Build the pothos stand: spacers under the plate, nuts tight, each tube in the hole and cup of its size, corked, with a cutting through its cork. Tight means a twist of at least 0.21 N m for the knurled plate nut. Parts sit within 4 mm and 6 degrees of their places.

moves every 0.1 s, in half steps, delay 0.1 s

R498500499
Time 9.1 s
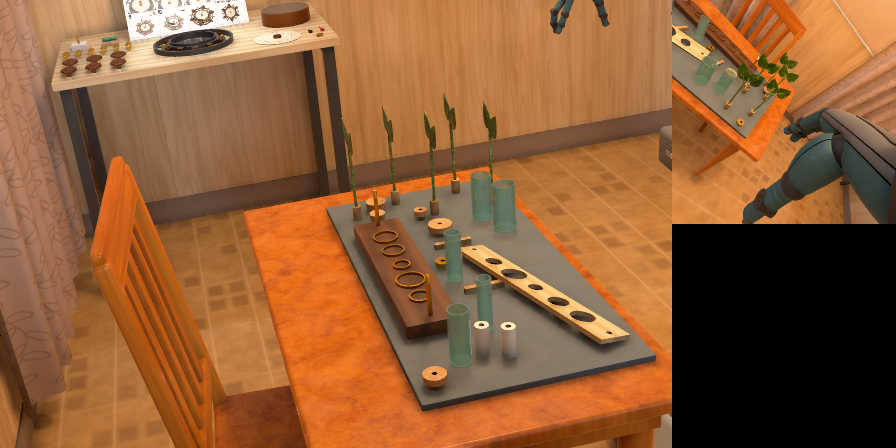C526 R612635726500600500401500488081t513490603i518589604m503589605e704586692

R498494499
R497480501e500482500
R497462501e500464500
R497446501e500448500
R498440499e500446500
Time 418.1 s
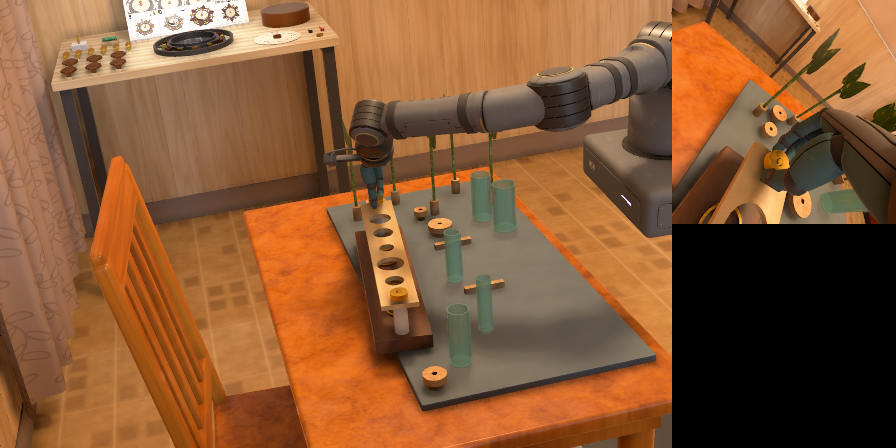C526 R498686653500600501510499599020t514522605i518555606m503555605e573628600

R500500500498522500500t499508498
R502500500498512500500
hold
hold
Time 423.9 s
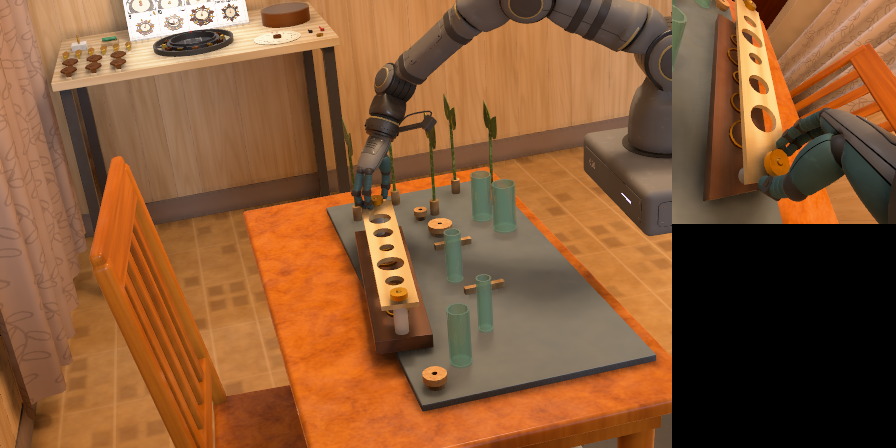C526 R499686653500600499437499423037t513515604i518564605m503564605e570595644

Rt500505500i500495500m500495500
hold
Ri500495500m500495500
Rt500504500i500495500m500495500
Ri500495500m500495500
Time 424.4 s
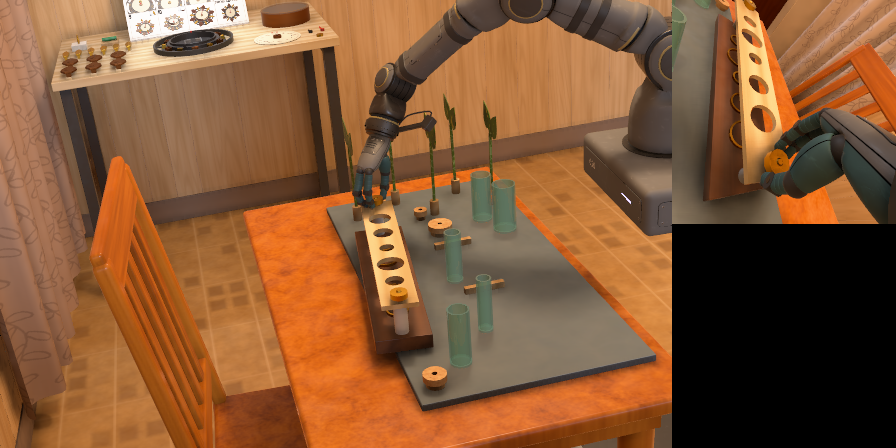C526 R499686653500600499437499423027t513519604i518559605m503559605e570595644

Rt500504500i500494500m500495500
Rt500499500i500499500m500497500
Rt500504499i500497499m500499499
Rt501508498i500495498m500498499
Rt501510498i500494498
Rt501510498i500493498m501497499
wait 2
R502498500500504500500m500496499
R502498500500510500500
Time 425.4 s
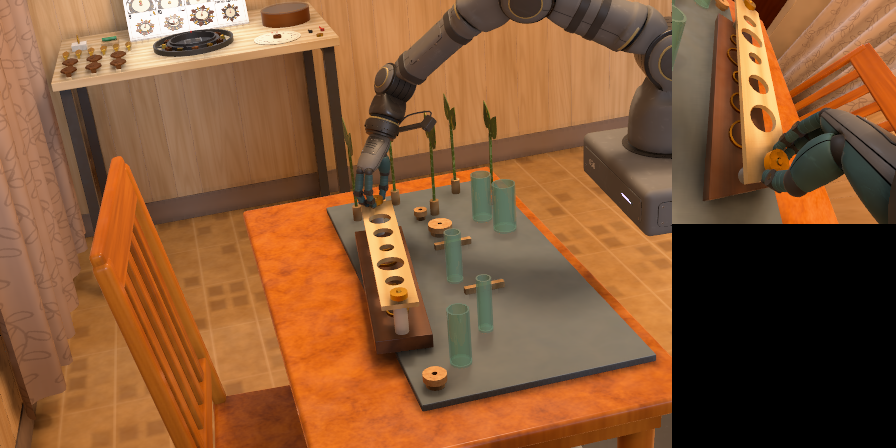C526 R499686653500600499437499423021t513522604i518556605m504555605e570595644

R502498500500520500500
R502500500500530500500
R502500498500540500500e512476477
R502500498500548500500
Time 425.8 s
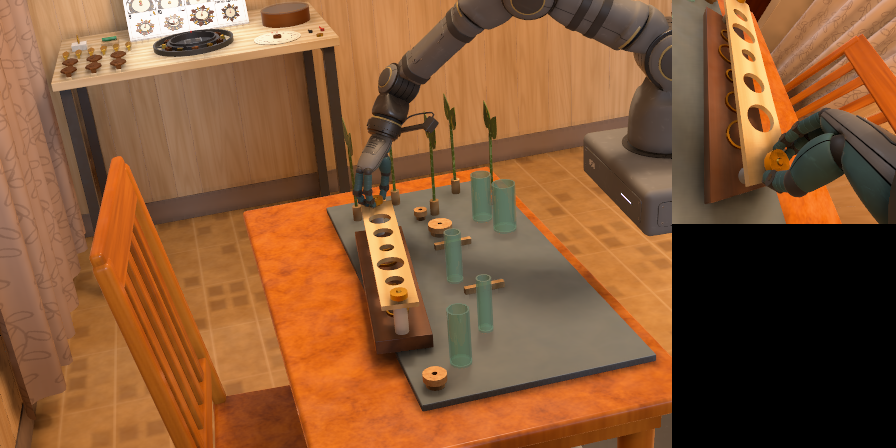C526 R499686653500600499429499429021t512522604i518556605m503555606e571593643

R502500498500552500500
R502500498500554500500
R502498500500554500500
R500498500500552500500t504509498
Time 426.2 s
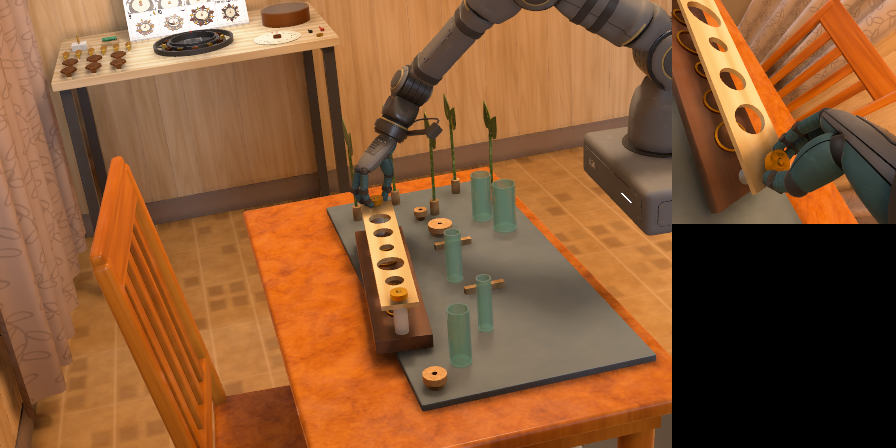C526 R499686652500600499412499453021t511522604i518555605m503555606e573588639

R500498500502552500500
R500500498502552500500
R500500498500554500500
R500500498500554500500
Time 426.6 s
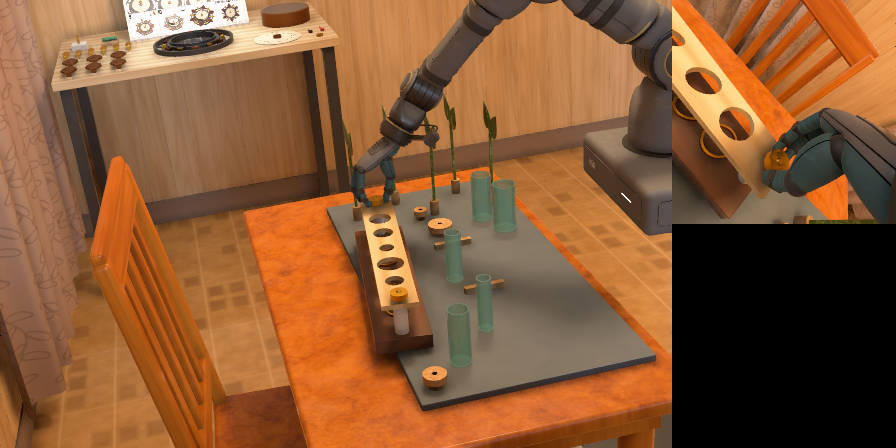C526 R499686653500600500402500482021t512522604i518555605m503555606e576585635

R500500500500554500500
R502500500500552500500e508498468
R502500500500552500500e504506450
R502502500500552498500e501524414
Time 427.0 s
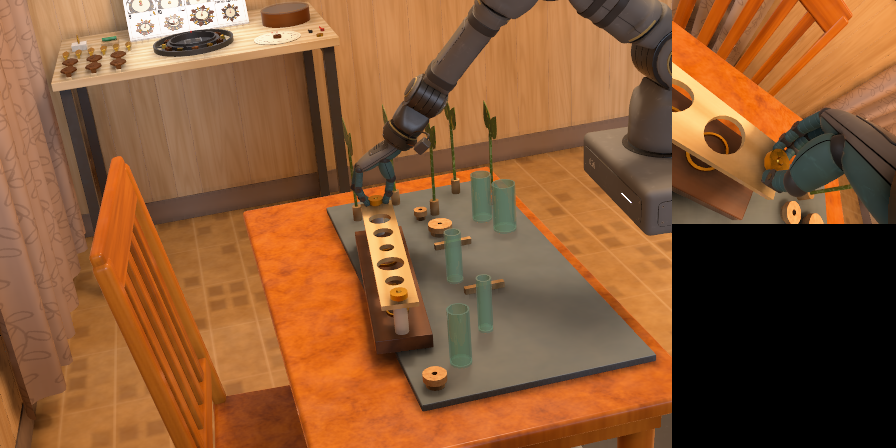C526 R499686653500600500401500514021t513522604i518556605m503555606e577584631

R502502498500554498500e498546380
R500502498500554500500e502570361
R500500498502554500500
R500500500502552500500
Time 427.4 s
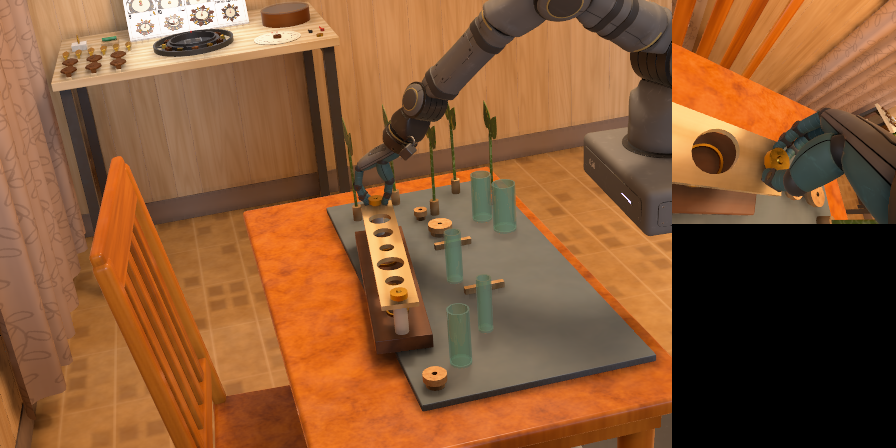C526 R499686653500600499410501544020t513523604i518556605m503555606e577590614

R500500500502554500500
R500500500502554502500
R500500500502554502500
R500500500502554500500
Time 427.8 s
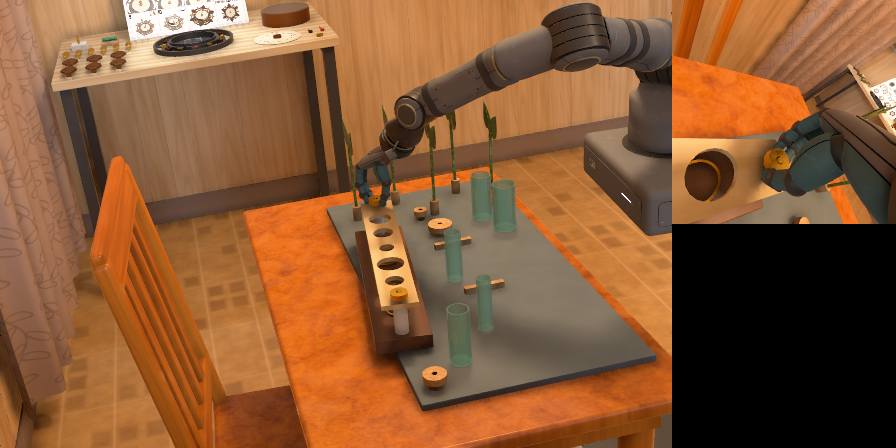C526 R499686653500600499429500570020t514523604i518556605m503555605e579606597

R500500500500552500500
R500500500500552500500
R502500500500552500500
R502500500500554500500
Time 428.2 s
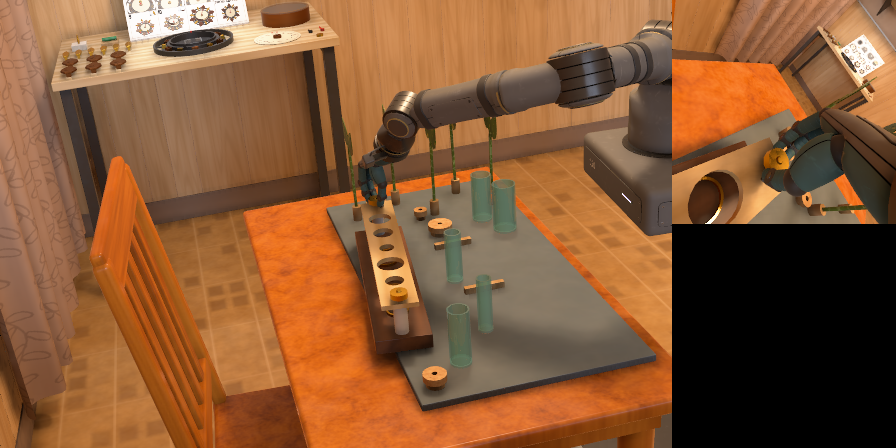C526 R499686653499600500454500589020t514523604i518556605m503555606e579618593

R500500498500554500500
R500500500500552500500
R500500500500552500500
R500500500500552500500
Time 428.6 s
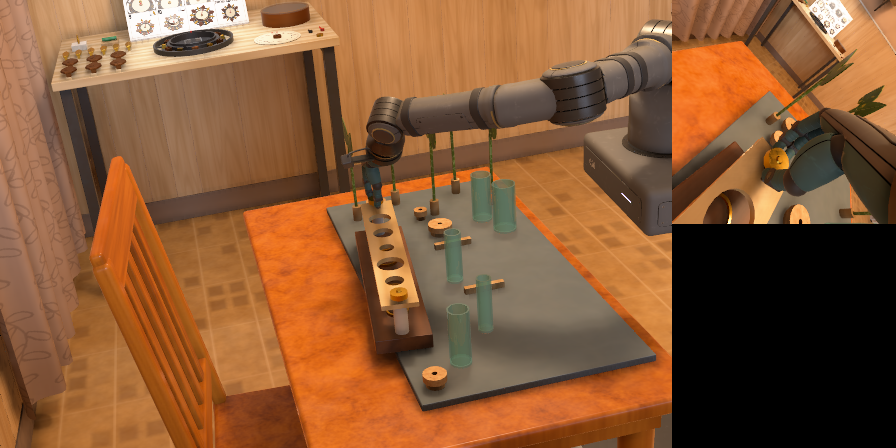C526 R499686652499600500484500599020t514523604i518557605m503555606e576625595

R500500500500548498500e475522538
R500500500500542498500
R500500502500530500500
R500498502498522500500
